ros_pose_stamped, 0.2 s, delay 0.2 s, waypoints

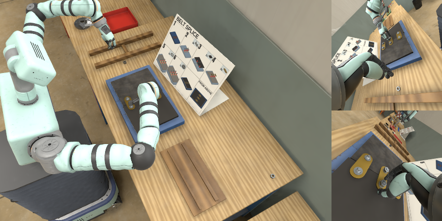R 518 -37 910, 1 -2 -100, 25 97 -1, 19, tips 12 18 104, 13 61 106, 5 37 62. L 470 271 1004, -1 1 -100, -42 91 1, 0, tips 11 -49 99, 17 -33 102, 4 -37 102. Base. Camera 290 -717 1887, 25 50 -83, 90 -44 0
right_pose: {position: {x: 0.5178, y: -0.0365, z: 0.9102}, orientation: {x: 0.127, y: 0.992, z: -0.008, w: 0.006}}
right_gripper: {position: 0.0186}
right_thumb: {thumb_x: 0.0124, thumb_y: 0.0177, thumb_z: 0.1043}
right_index: {index_x: 0.0128, index_y: 0.0612, index_z: 0.1057}
right_middle: {middle_x: 0.0051, middle_y: 0.0366, middle_z: 0.0619}
left_pose: {position: {x: 0.4703, y: 0.2706, z: 1.0039}, orientation: {x: 0.216, y: -0.976, z: -0.005, w: 0.004}}
left_gripper: {position: 0.0000}
left_thumb: {thumb_x: 0.0114, thumb_y: -0.0490, thumb_z: 0.0988}
left_index: {index_x: 0.0166, index_y: -0.0326, index_z: 0.1015}
left_middle: {middle_x: 0.0036, middle_y: -0.0365, middle_z: 0.1024}
base: {forward: 0.0000, left: 0.0000, turn_left: 0.000}

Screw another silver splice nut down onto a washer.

right_pose: {position: {x: 0.5176, y: -0.0348, z: 0.9109}, orientation: {x: -0.284, y: 0.959, z: -0.003, w: -0.001}}
right_gripper: {position: 0.0185}
right_thumb: {thumb_x: 0.0126, thumb_y: 0.0177, thumb_z: 0.1042}
right_index: {index_x: 0.0127, index_y: 0.0611, index_z: 0.1057}
right_middle: {middle_x: 0.0053, middle_y: 0.0365, middle_z: 0.0622}
left_pose: {position: {x: 0.4704, y: 0.2706, z: 1.0039}, orientation: {x: 0.220, y: -0.976, z: -0.003, w: 0.005}}
left_thumb: {thumb_x: 0.0144, thumb_y: -0.0493, thumb_z: 0.0983}
left_index: {index_x: 0.0164, index_y: -0.0310, index_z: 0.1007}
left_middle: {middle_x: 0.0037, middle_y: -0.0369, middle_z: 0.1020}
base: {forward: 0.0003, left: 0.0001, turn_left: 0.000}
